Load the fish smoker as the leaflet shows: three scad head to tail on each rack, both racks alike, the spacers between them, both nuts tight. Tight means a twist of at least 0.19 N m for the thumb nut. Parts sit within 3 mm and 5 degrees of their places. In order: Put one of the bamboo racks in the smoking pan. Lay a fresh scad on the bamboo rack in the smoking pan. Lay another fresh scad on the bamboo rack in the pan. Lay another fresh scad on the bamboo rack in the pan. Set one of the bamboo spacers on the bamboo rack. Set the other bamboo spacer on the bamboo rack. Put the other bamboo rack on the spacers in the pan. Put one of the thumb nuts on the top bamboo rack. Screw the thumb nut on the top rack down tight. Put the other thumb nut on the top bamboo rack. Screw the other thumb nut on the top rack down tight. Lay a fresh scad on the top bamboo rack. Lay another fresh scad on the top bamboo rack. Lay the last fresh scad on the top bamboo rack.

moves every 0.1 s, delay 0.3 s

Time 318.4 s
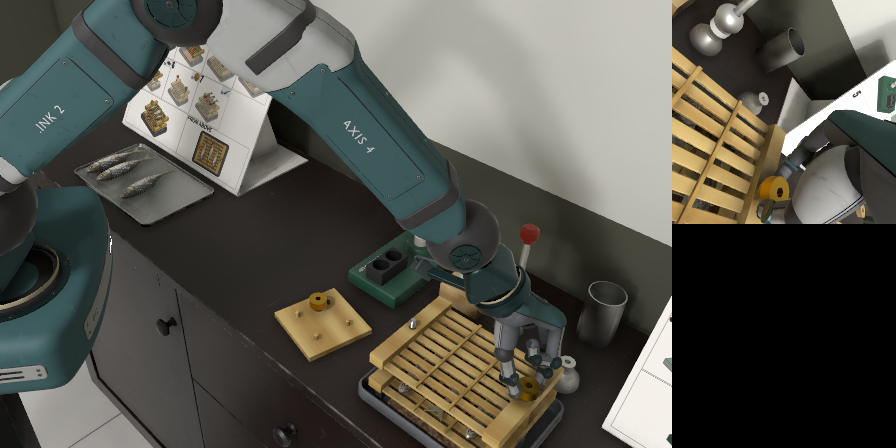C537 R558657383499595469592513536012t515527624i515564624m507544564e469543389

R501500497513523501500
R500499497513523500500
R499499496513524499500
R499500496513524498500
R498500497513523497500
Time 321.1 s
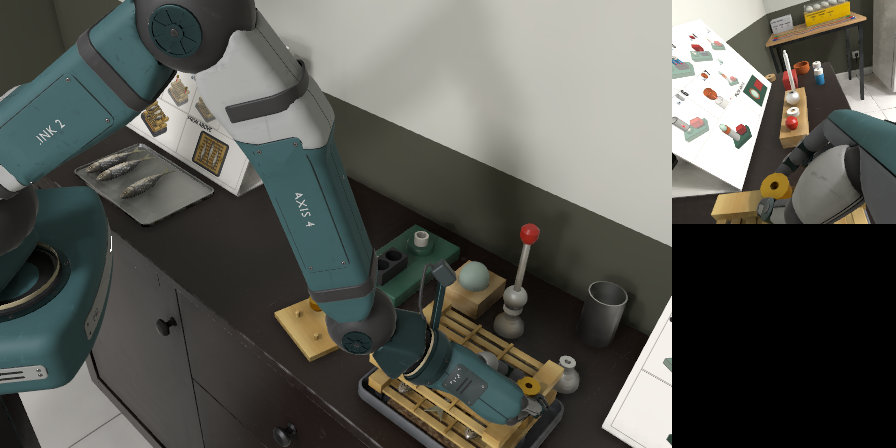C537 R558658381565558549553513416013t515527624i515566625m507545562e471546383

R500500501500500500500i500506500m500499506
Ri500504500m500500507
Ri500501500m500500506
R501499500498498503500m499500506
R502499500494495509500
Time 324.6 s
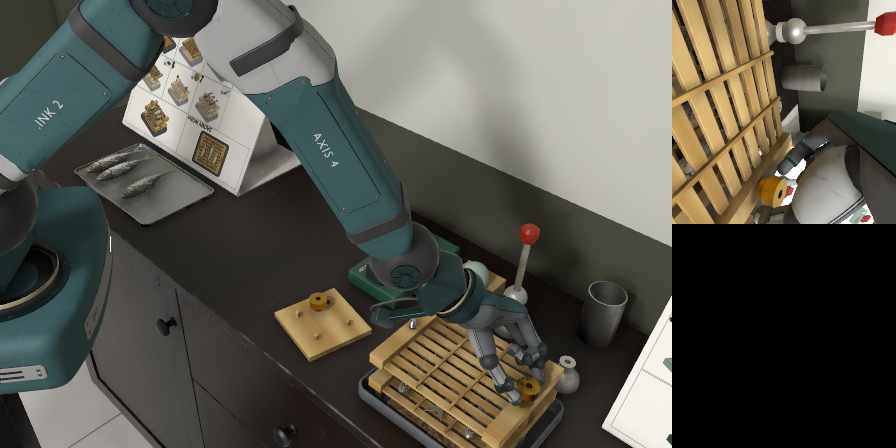C537 R558658383545570444569513571023t515521624i515573625m506544574e468541391

hold
Rt500504500i500496500
hold
Ri500496500
Rt500503500i500496500
Ri500496500
Rt500503500i500496500
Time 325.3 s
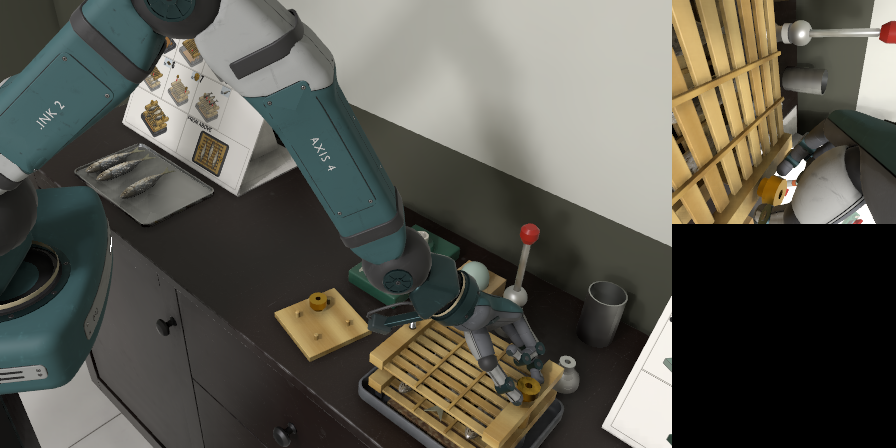C537 R558658383546569444568513572018t515524624i515570625m506544574e468541391

Rt499500500i500499500
Rt500505499i500495499m500500498
Rt500509498i501491497m500500497
Rt500505499i500495499
R501499500503502502500t500506499i500495499m500500497
R502498499507506506500t500507499m500500497
R503498499510510509500i501494499m500500497
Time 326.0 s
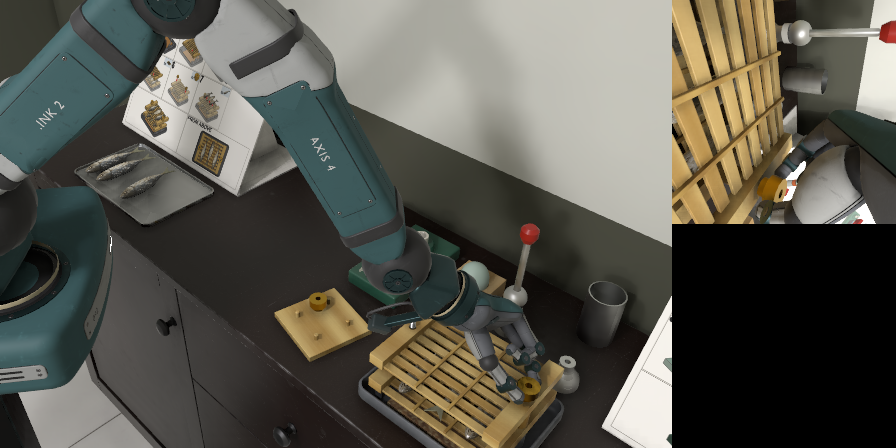C537 R558658383546569444568513572013t515526624i516565625m506544572e468541391

R503498499512512511500t500509498i501493498m500500497
R503498499512513510500t501510498i502492498m500500497
R503498499513515509500i501492498m500500497
R503498498513517509500t501507499i501495499m500500497
R503499498513518508500m500500497
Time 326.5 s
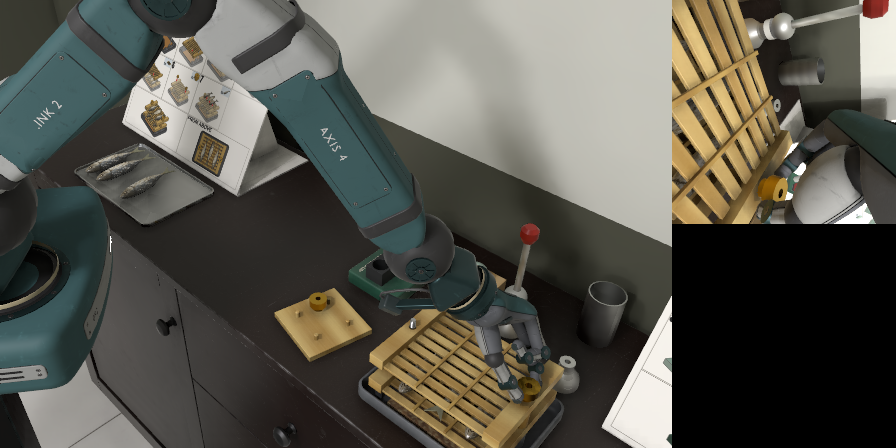C537 R558658383526583450577513562013t515526624i515564625m506544568e467541390

R503499498513519506500i500495499m500501498
R502499497513520505500
R502499497513521504500
R502499497513523503500
R501500497513523502500
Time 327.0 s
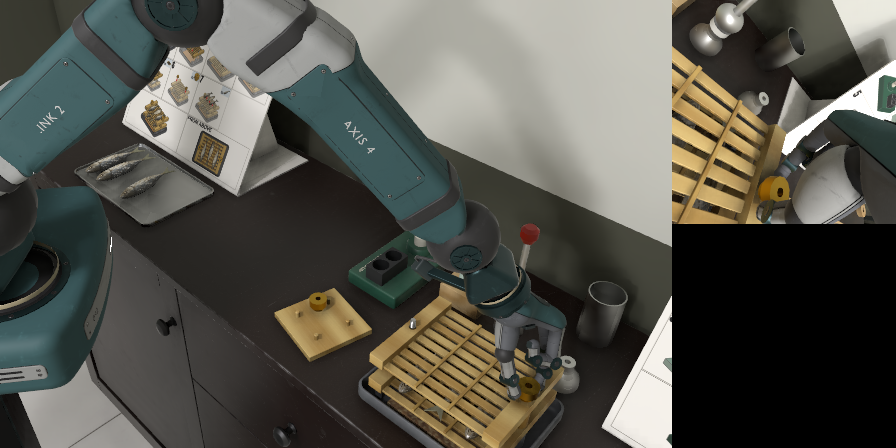C537 R558658383499595469592513536013t514526624i516564625m506545564e469543389

R501500497513523501500
R500500497513524500500
R499500496513524499500
R499500496512524498500
R498500497512523497500
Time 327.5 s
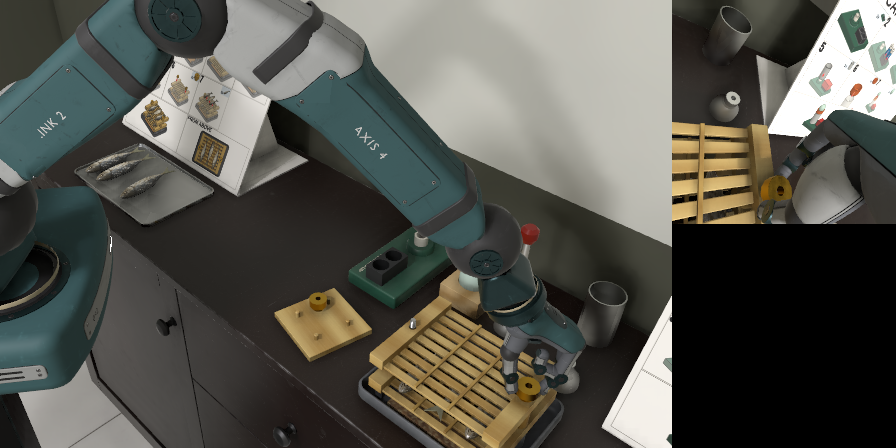C537 R559658382487599497599513497013t514527624i515565625m506545564e470544387

R497501497512523495500
R497501497513523494500t502506498i501493498
R497501498513522493500t503508498i502491498
R496502498512521492500t503509498i502489497m500500499
R496502498512520491500t503511498i502488497
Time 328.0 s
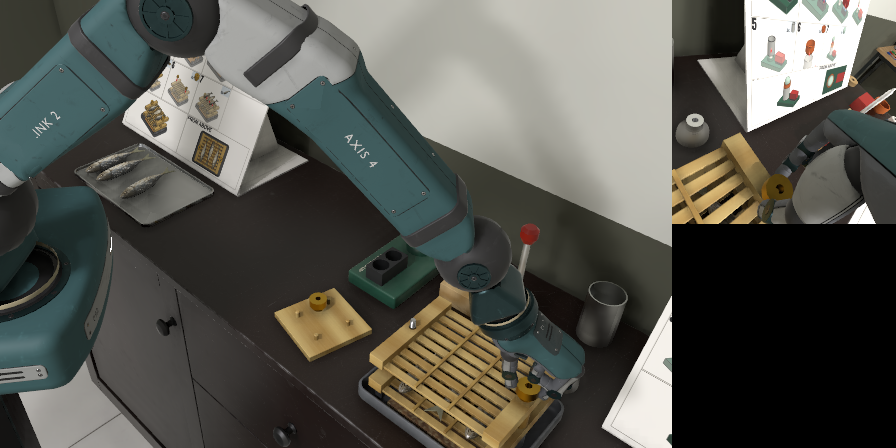C537 R559658382498597525589513456013t514527624i515566625m506545564e468542385

R496502499512518489500t503512497i502486496
R496502499512517488500t503513496i502485495
R496502499512515488500
R496502500511513487500
R496502500511512486500
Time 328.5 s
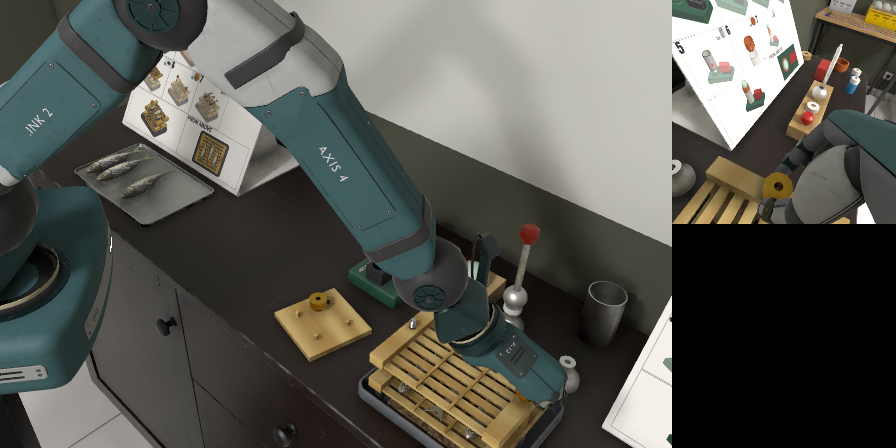C537 R558658382528586543569513429012t515528624i516566625m506545563e467541384

R496503500510510486500
R497503499509508486500
R497502499507506489500
hold
hold
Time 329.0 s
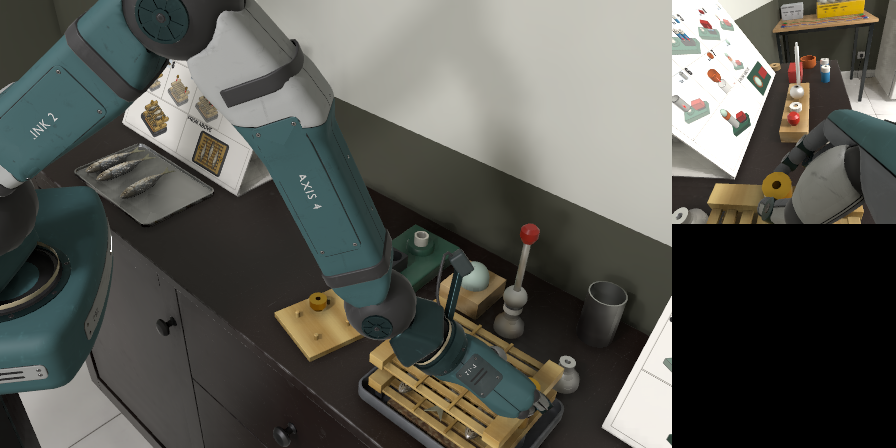C537 R558658381558565549555513417012t516529624i516565625m506545563e470545384

R498500500500500500500
hold
Rt501507498i500493498
Rt499500500i500499500
Rt500498500i500502500
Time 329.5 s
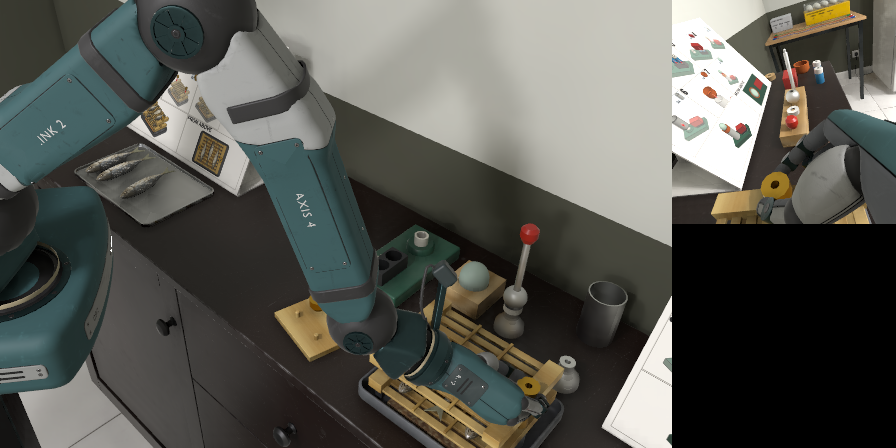C537 R558658381564558550552514416012t516528624i516565625m506545563e471546383

Rt500496500i500504500
Rt500496500i500504500
hold
Rt500497500i500502500m500499503
Ri500502500m500499507
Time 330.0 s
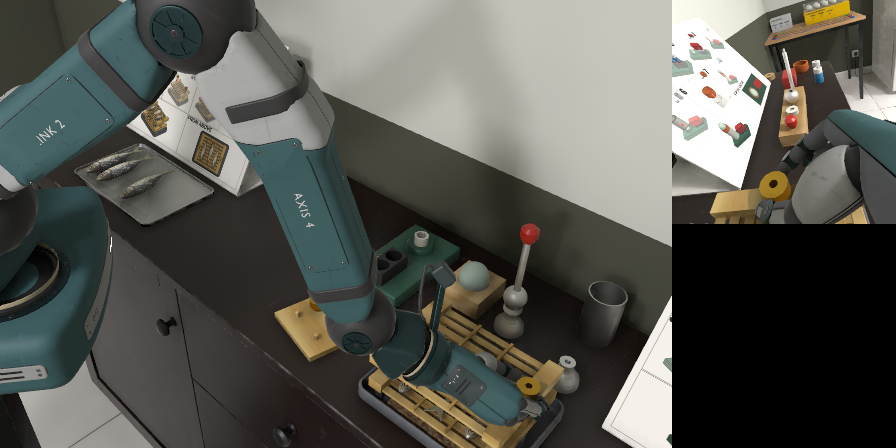C537 R557658381564558550552514416018t516524624i516569625m506545563e471546383

Rt500498500i499502500m500498507
Rm500499507
R501499501498498503500i499501500m500500505
R502498500494495509500
R502497500491492514500m500501502
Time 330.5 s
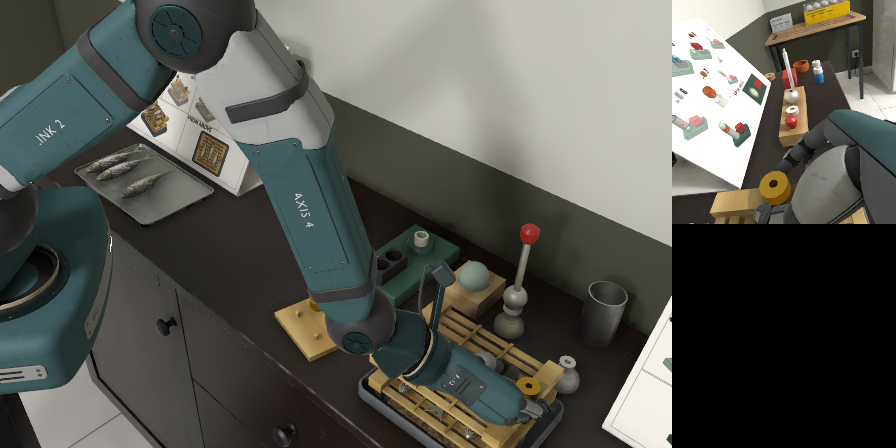C537 R557658381564558550552513416021t515521624i516572625m506543570e471546383

R502497500489489515500
R503497501488487515500
R504497501488486515500
R504497501488484514500
R504497501487482513500
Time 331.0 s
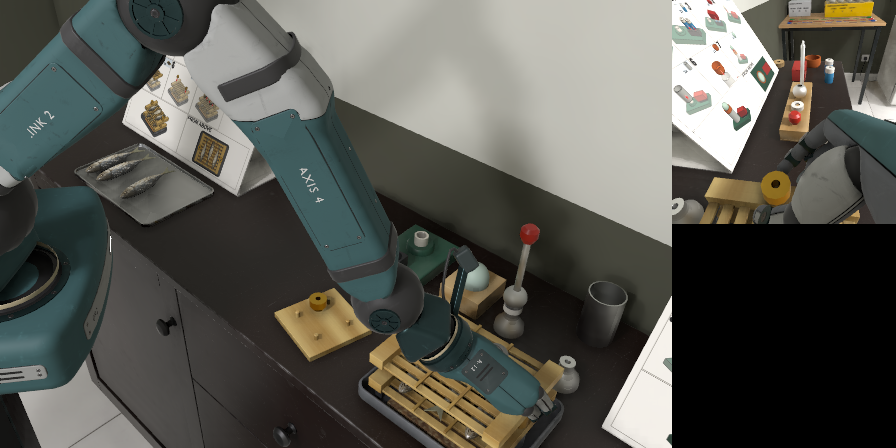C537 R558658382540579546563513423022t515521624i515573625m506544574e467542384

R503498501487480511500
R503499501487479510500
R503499502487477509500
R503500503486476507500
R502500503487476505500
